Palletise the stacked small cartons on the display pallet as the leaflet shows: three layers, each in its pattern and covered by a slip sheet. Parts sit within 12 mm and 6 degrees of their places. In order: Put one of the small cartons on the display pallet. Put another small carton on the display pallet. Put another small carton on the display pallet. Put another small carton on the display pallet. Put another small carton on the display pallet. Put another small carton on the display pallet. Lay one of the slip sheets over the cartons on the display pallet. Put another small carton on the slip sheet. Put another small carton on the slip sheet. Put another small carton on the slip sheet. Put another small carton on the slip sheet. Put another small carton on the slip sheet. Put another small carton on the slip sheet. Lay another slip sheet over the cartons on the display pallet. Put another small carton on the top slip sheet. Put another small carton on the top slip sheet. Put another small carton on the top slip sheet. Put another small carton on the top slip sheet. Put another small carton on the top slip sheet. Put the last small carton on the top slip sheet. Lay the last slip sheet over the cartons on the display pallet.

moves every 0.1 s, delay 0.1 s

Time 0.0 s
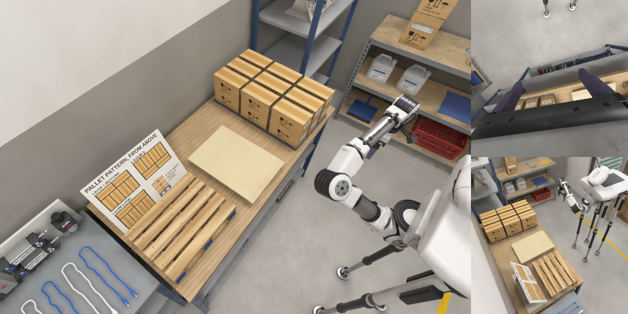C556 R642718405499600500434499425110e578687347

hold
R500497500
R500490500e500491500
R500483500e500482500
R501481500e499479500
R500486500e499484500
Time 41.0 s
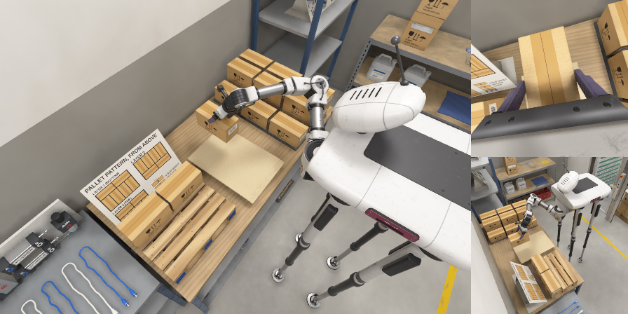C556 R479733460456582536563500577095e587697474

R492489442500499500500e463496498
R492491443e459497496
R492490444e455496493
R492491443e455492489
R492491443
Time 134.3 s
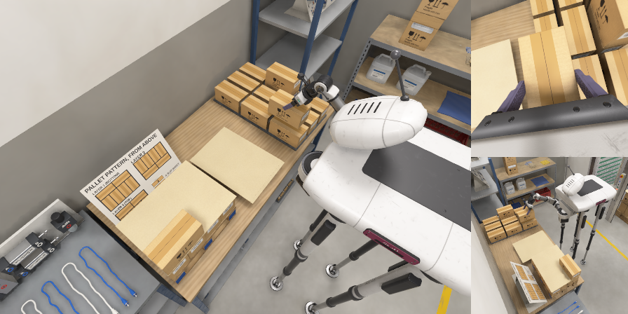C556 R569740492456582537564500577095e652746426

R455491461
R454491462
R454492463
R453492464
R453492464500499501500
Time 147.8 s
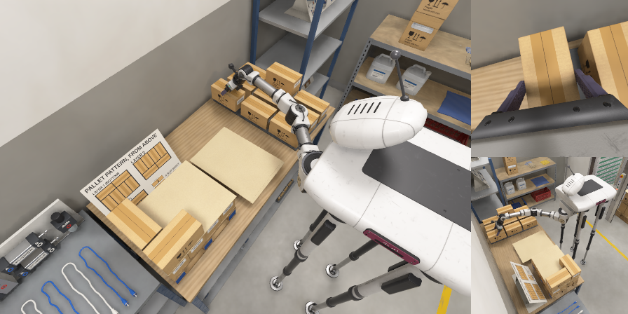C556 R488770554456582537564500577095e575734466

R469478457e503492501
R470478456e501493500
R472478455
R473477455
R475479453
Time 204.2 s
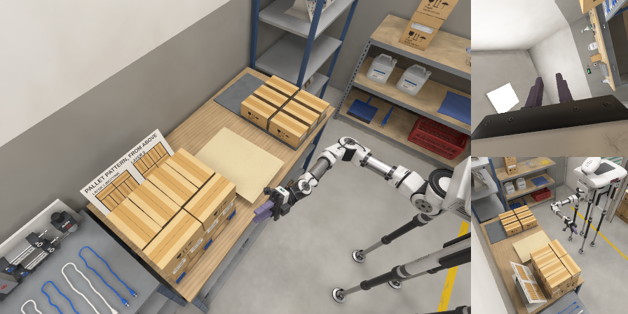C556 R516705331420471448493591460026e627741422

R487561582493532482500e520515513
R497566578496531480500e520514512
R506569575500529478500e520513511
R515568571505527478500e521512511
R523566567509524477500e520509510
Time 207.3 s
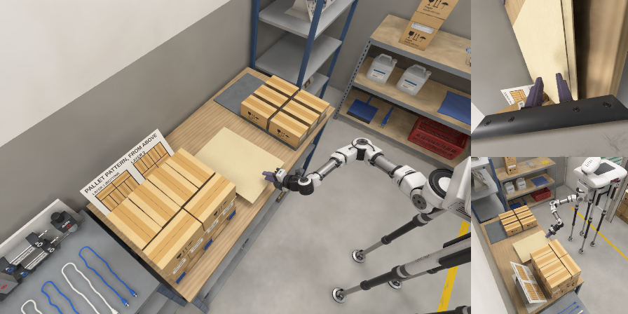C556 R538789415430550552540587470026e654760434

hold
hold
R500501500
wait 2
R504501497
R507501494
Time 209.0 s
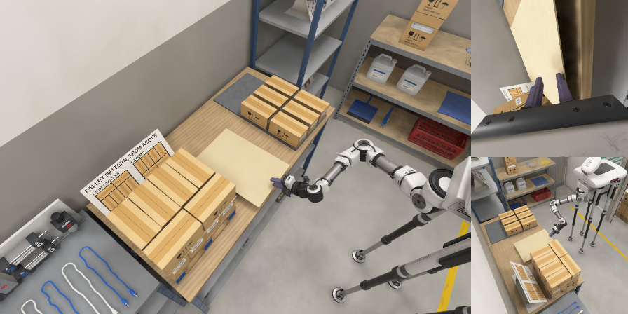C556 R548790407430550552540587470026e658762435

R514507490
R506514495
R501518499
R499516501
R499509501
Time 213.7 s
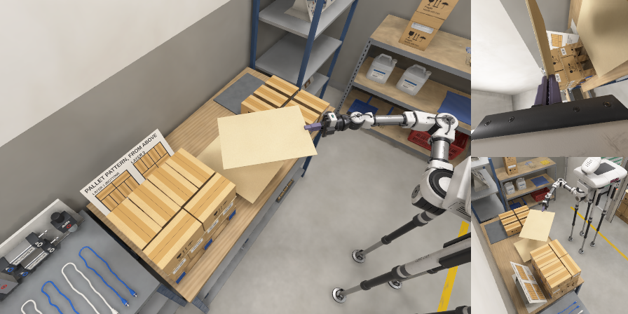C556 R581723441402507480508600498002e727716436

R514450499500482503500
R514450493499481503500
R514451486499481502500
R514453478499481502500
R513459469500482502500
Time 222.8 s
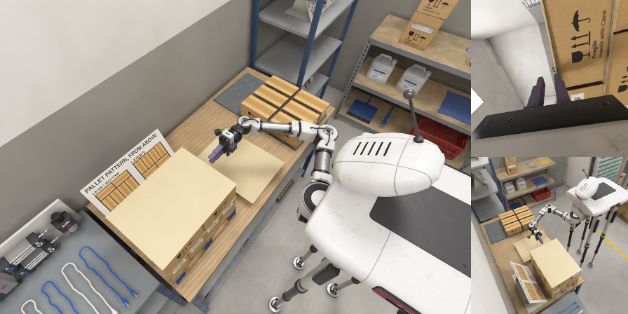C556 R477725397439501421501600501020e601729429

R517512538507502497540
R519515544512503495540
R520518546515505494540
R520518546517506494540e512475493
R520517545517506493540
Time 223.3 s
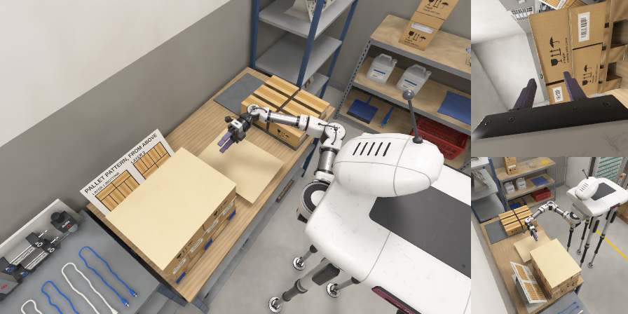C556 R486733418435519427508598519061e607723427

R520516545518506493539
R520516546518506493500
R520516546517505493500
R519516546517505493500
R520516545517506493500e502483495
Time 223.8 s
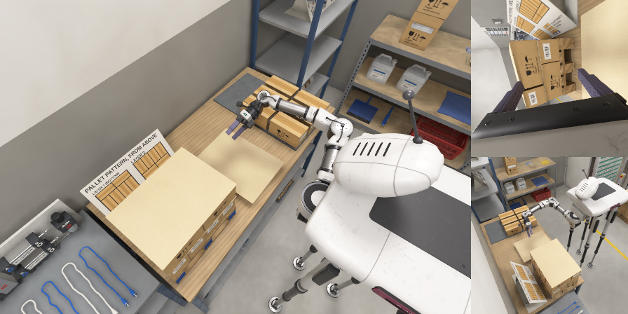C556 R497742444432550446524584548107e610711423

R520516546518506494500e502484495
R521515546518506494500e501486496
R521516547517506493500e499488497
R521515547517506493500e499489497
R520515547518506493500
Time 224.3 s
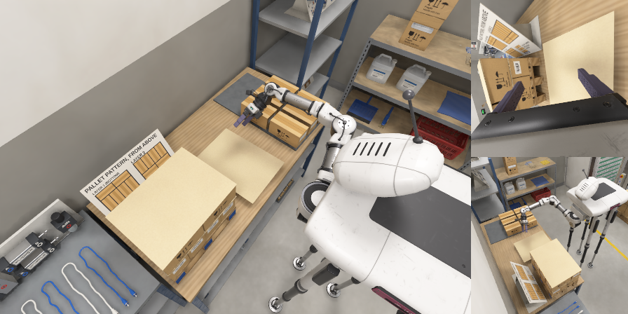C556 R508750468435571472539562568107e610705421

R521514547518506493500
R521514546517506493500
R521513547518506494500
R521513547518506494500
R521513547518506493500
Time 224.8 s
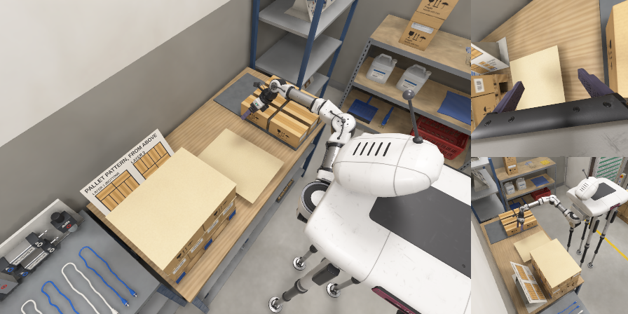C556 R518757490442581500551537578107e610703421

R521513547517506493500
R522512548517506494500
R522513548517505494500
R521512546513504495500e489506506
R518511541509503497500
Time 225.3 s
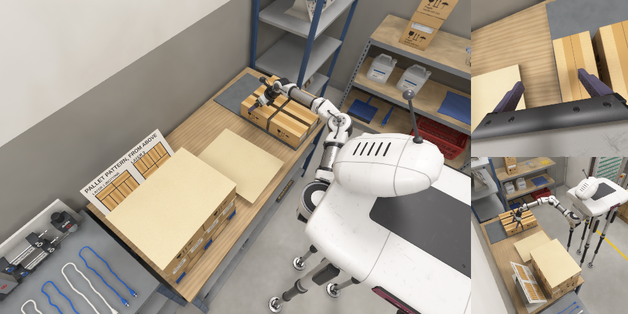C556 R531764517454583531562505578107e606704423

R514509533505502498500
R511508523
R505504512501501500500
R501502504
hold
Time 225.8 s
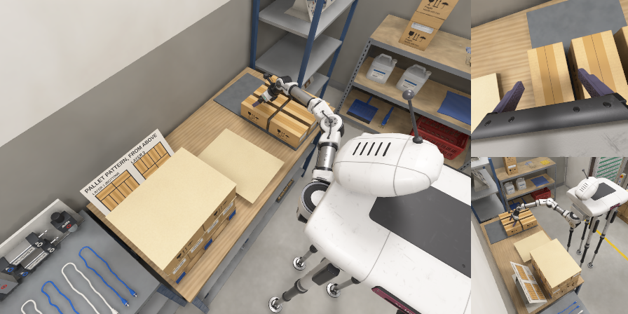C556 R535767528456582536564500577107e602710426

hold
R500509498
R500519496
R500526496
R499526498
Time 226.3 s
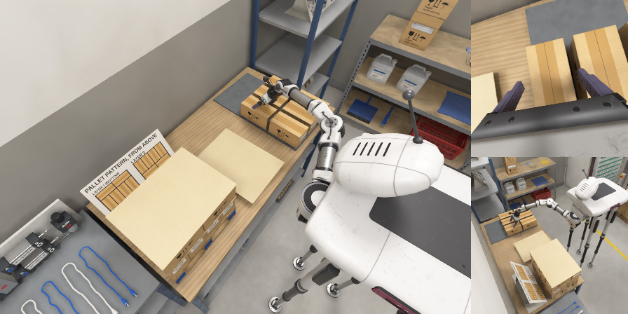C556 R535774527456582536564500577107e603712426

R500521500
R499515500
R500508500
hold
hold
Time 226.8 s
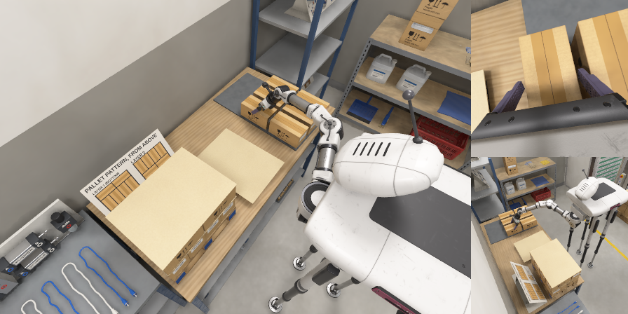C556 R535780527456582536564500577107e603715427

R500500500500500500484
hold
hold
hold
hold
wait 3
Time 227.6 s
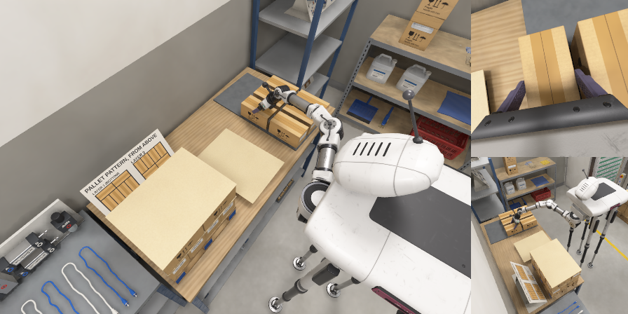C556 R535780527456582536564500577095e603715427

R499490499500500500495
R496480496
R487471488
R478469479501499500500
R471467472501497500500
R468467468500494500500
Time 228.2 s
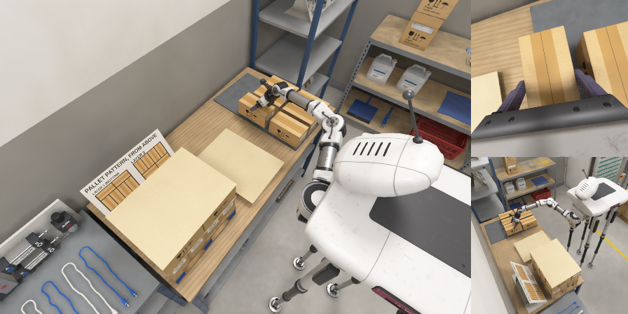C556 R530771522456582537564500577095e603707425

R466467466499492500500
R466469466499490500500e500489496
R465469465500489501500e504501499
R466469465500488501500e501503501
R466469465500487500500e498504502
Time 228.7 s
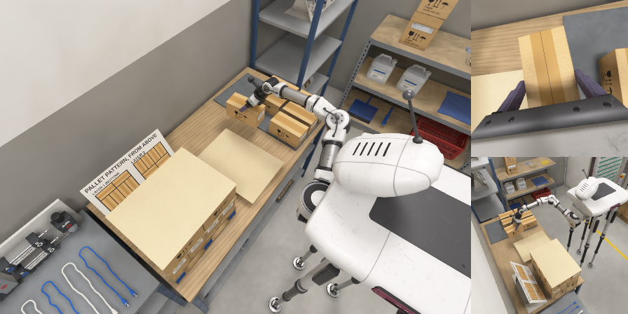C556 R511752503450582529550500587095e604699422

R465468464500487500500e493500503
R465469464499487501500e490496502
R466469464499487500500e488500504
R468469463500487500500e488501504
R467468463500487500500
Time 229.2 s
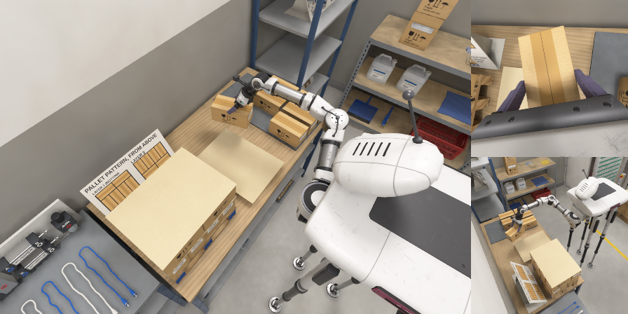C556 R495738486446582517530500595095e600698423

R468468463500487501500e482497504
R468468462500487501500e481501505
R469470461500487500500
R470469461500487500500
R470469459500487500500e473499504
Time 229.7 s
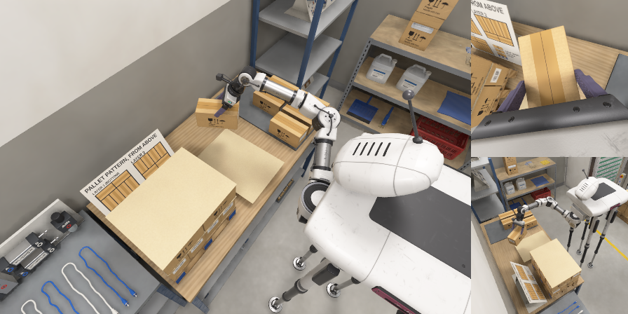C556 R479722466443582504507500600095e590697425

R471471458500487501500e473501504
R471474458499487501500e472497501
R471475456500487500500e469497500
R471477454500487500500e466501501
R471480453500487500500
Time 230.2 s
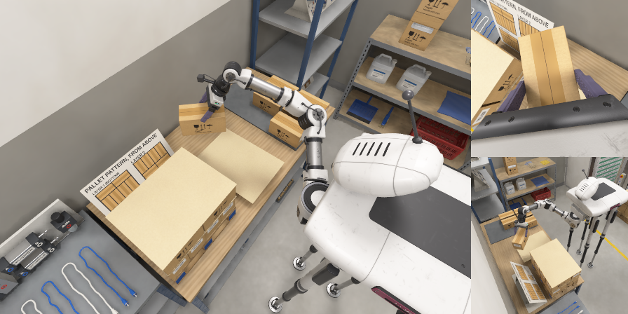C556 R463707445444582491483500599095e576695426

R471483453500487500500
R471486451500487501500
R471489450500487501500e465501495
R471492451499487500500e460507495
R470495451499487500500
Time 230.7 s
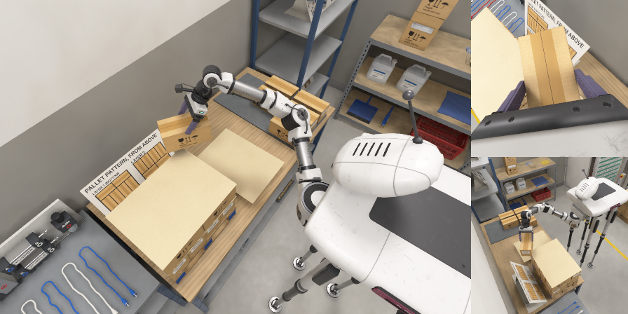C556 R448699420447582478461499592095e558694424

R470496450500488500500
R471497450500488501500
R472498449500487501500
R472500450500487500500
R472500450500487500500
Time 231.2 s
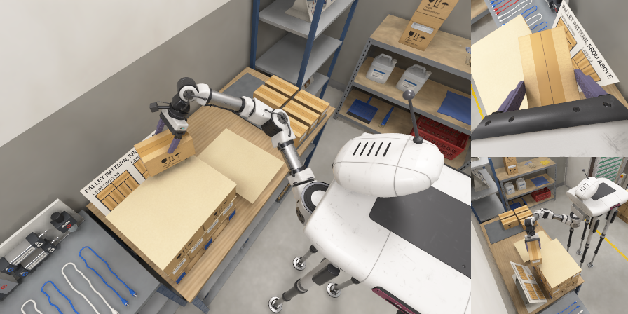C556 R433697394454582466440500580095e538694418

R472500450500488500500
R472501450500489501500
R472501450500490501500
R473501452500492500500
R475500455500495500500
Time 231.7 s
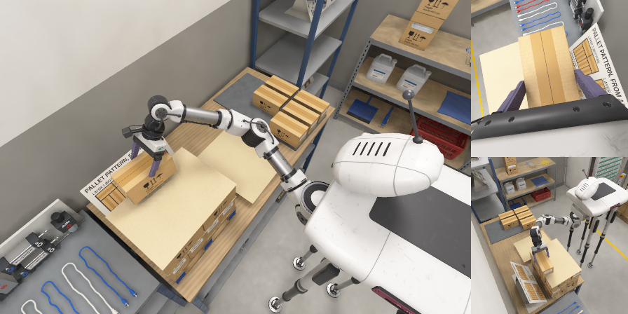C556 R416698365463582456424500565095e514693401

R478499459500497501500
R483499467500498501500
R488498477
R493499488
hold
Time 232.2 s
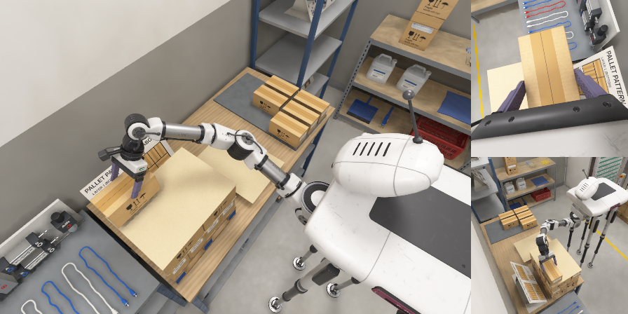C556 R407698349465582454421500561095e506693391

hold
hold
hold
R501506502
R502513503500499500500
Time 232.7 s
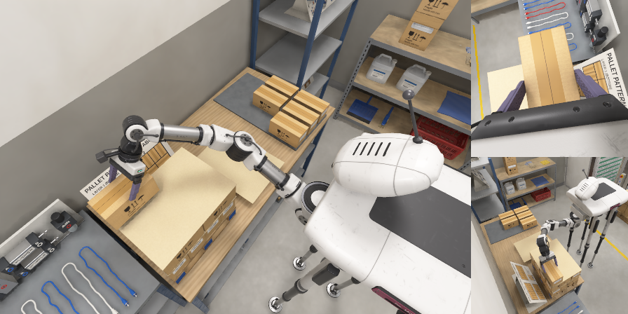C556 R406698348465582455421500561095e505692390

R502517504
R502515503
R501512501
R501508499500500500514
R500504500500500500505
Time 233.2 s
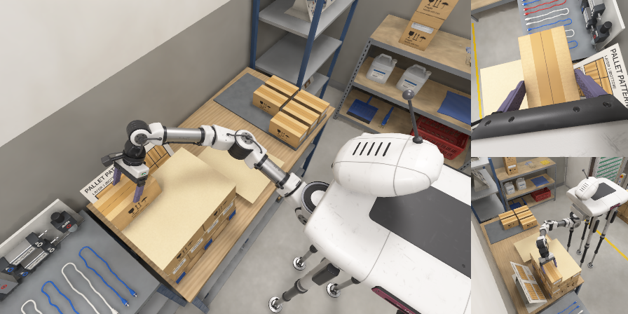C556 R407706349465582454420500560095e507697395

hold
hold
hold
R501501500500500500495
hold
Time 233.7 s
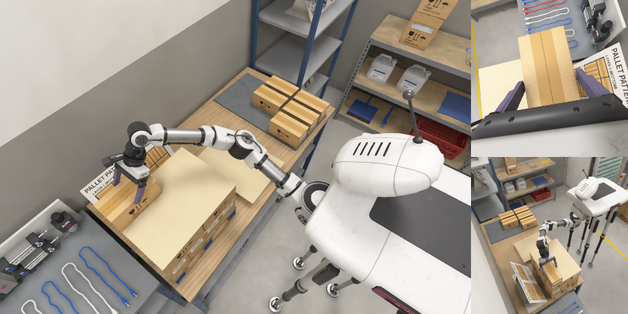C556 R407706349465582454420500560100e507697395

R500500500
R499500500500500500496
hold
R500500500
R500500500500500500506
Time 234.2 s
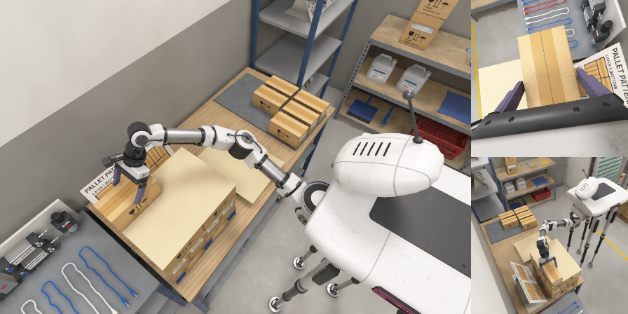C556 R407706349465582454420500560103e507697395

hold
hold
R500490500
R501481500
R501475499
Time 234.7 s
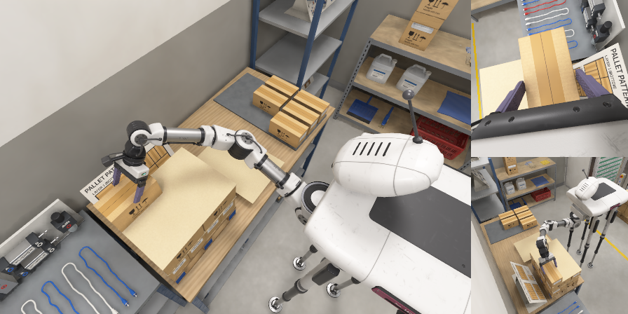C556 R407703349465582454420500560099e507695394

R501475500
R506480505
R514487512500501500508
R526497522500502500500
R536505530500503500500
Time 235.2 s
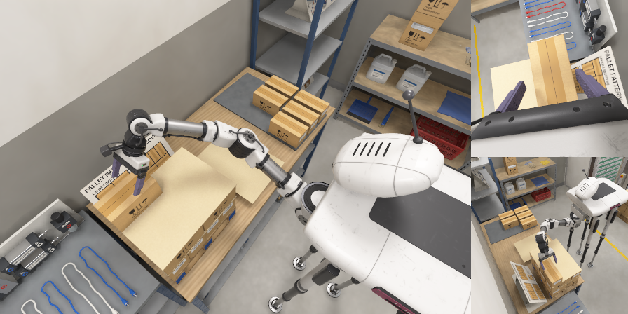C556 R413694354464582455421499561100e511691396

R541510535500505500500
R543512536499507499500
R543513536499509499500
R543513536500511499500
R542513536500513500500
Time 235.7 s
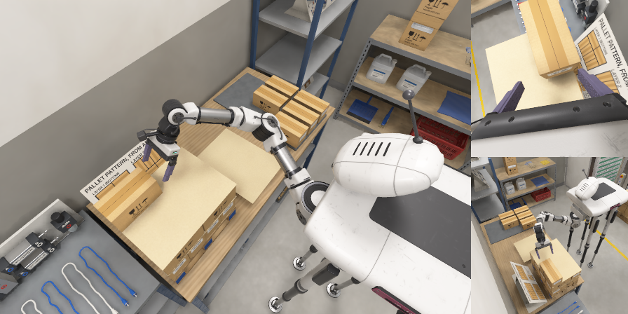C556 R435700372458582460431500572107e536695418

R542514536500513500500
R542515536499513499500
R542515536499513499500
R542515536500513499500
R542516536500513500500
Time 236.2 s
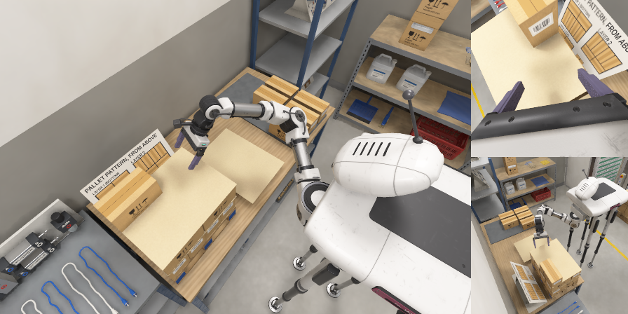C556 R455707388451582470448500585107e559699427

R542516535500513500500
R542517535500513499500
R542517535500513499500
R542518536500513499500
R542518536500513500500
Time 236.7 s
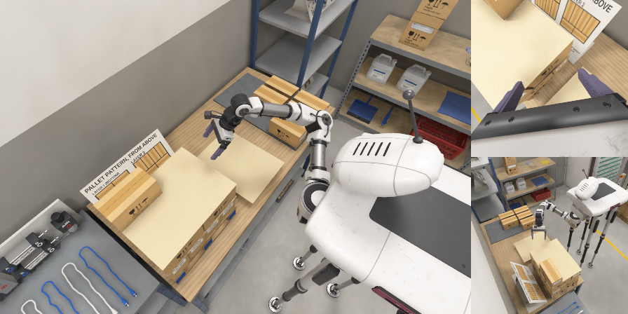C556 R479717408445582484472500596107e593707428

R541519535500513500500
R541520534500513499500
R542521535500513499500
R542521535500513499500
R541521535500514500500
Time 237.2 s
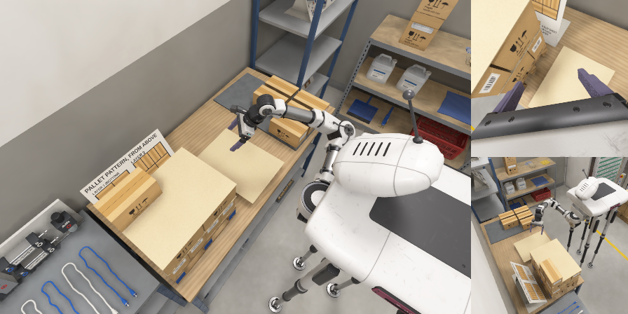C556 R499726425442582496494500600107e612715423

R541521535500514500500
R541521535500513499500
R542521535500513499500
R542521535500513499500
R542522535500514500500
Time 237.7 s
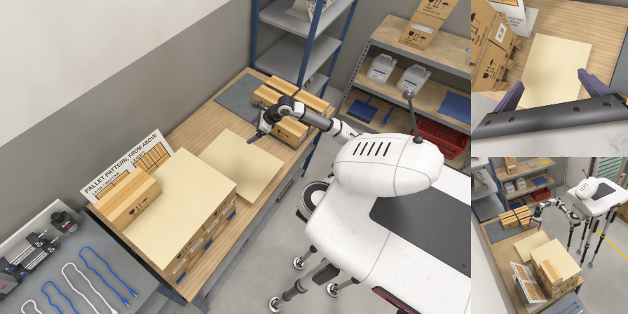C556 R520737443443582510518500598107e631724413

R541521535500514500500
R541521536500514499500
R541520536500513499500
R541521536500513500500
R541521536501513500500
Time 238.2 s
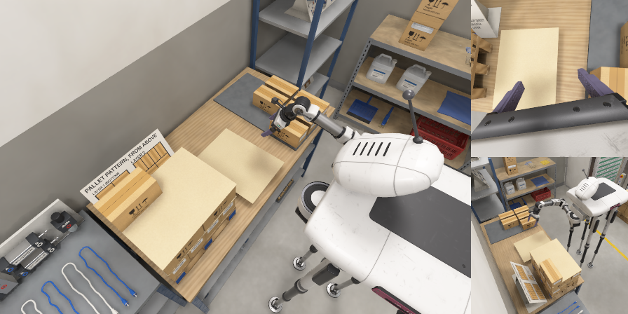C556 R544749463448582524543501590107e643734400

R541522536501513499500
R540522536500513499500
R539522536500511500500
R538522536500508500500
R536520533500506499500
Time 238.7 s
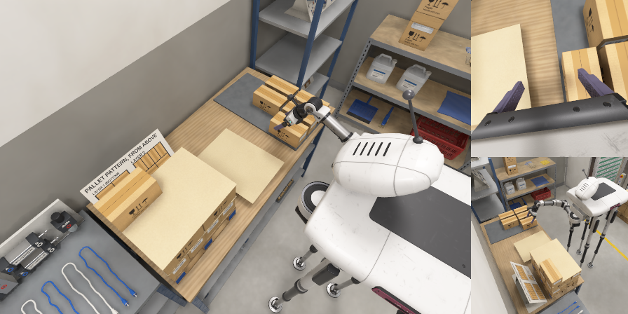C556 R563759480453582534559500580107e646738396

R532519529500504499500
R524515523
R517511517501501500500
R509506509
hold
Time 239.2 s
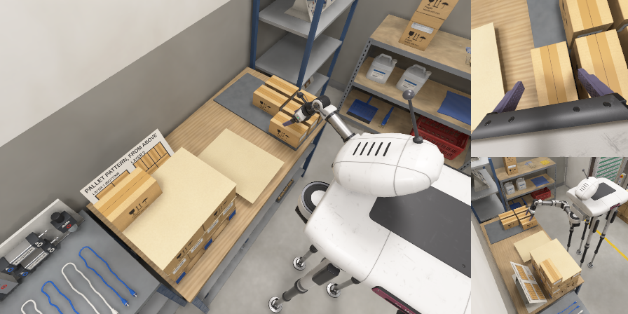C556 R576767493455582536563500577107e646742396

hold
hold
R501509500500501500500
R501519499
R501525499
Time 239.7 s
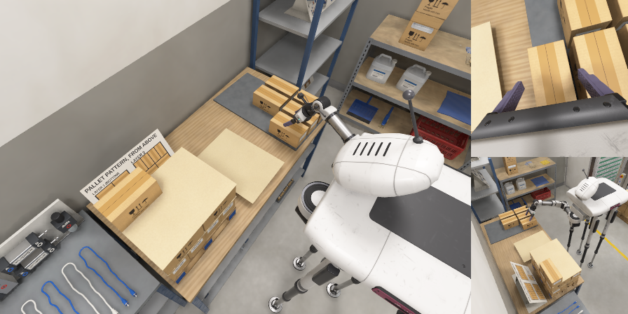C556 R576770493456582537564500577107e646743395

R500523500
R500520500
R500514500
R500508499
hold
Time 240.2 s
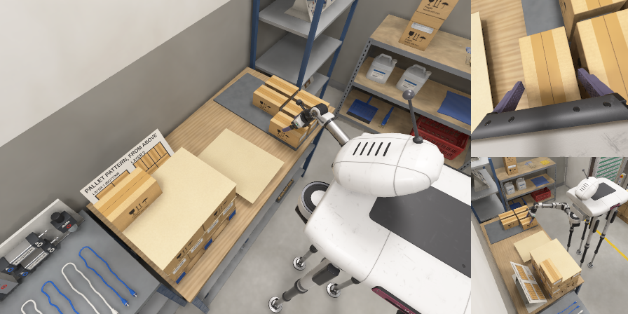C556 R577780493456582537564500577107e646749393

R500500500
R500500500500500500484
hold
R500500500
hold
hold
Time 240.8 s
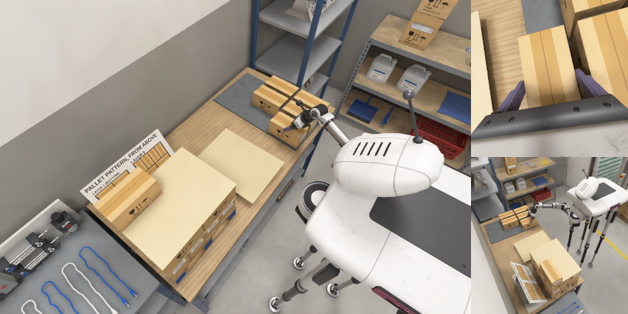C556 R577780493456582537564500577095e646749393

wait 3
R499490499500500499505
R496479495
R488471484500500500500
R481468473
R476467465
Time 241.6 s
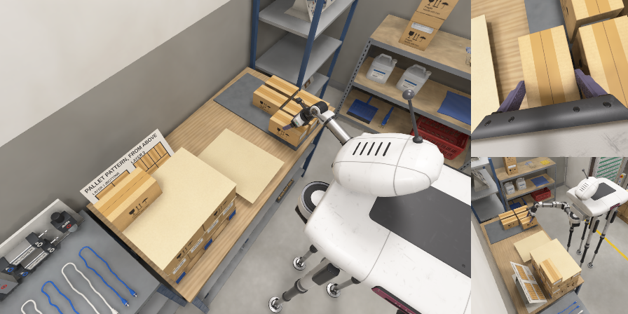C556 R573771488456582537564500577095e647744393

R473467462
R471467460
R470468459500499501500
R470468460
R470468460
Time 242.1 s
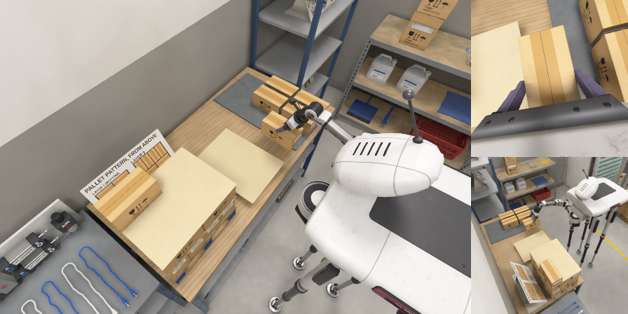C556 R559755468456582537564500577095e650734391

R469468460
R468468460
R468468461
R468468461500499501500
R467468461
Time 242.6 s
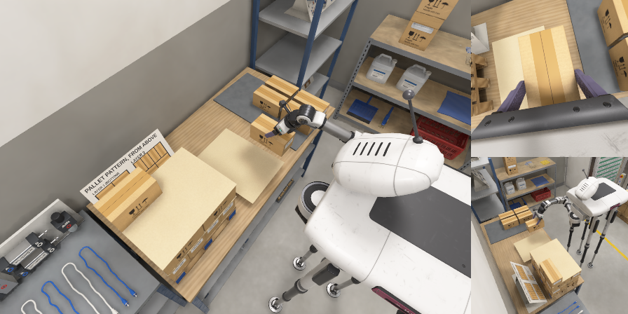C556 R544740449456582537564500577095e648724394

R467468461500499500500
R466469462500499500500
R466469463
R465469462500499501500
R465469462
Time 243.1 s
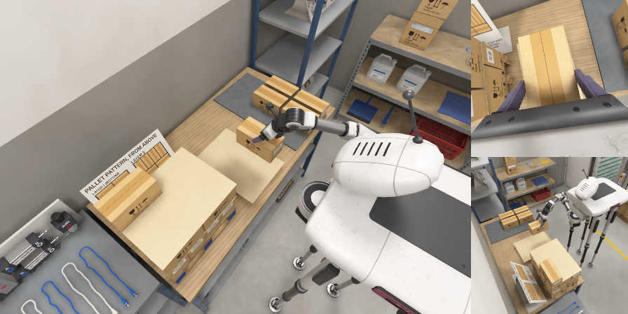C556 R525723427456582536563500578095e635702402

R464471462e465464513
R464472462500499500500e457475522
R463474461e446486531
R463475460e437492533
R463477459500499501500e433490526
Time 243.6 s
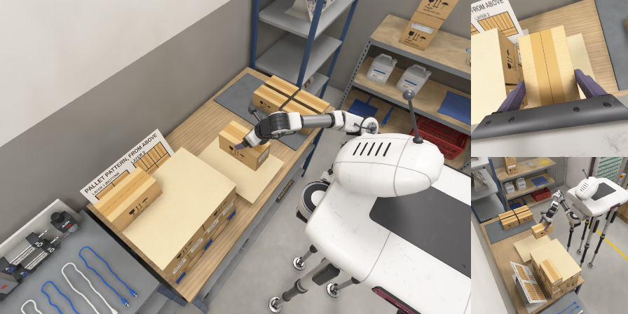C556 R508710409455582536562500578095e617690411

R463479458e433486517
R462483457e434482508
R462486456500499500500e433483502
R463490455e432486498
R464493454e433488492
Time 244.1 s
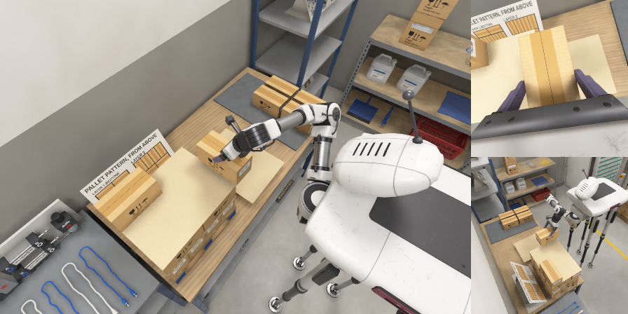C556 R489700388455582535561500579095e582683419

R465497453e433491488
R465499452e433495483
R465501452e437494478
R465502452e445491472
R466502452e448493468
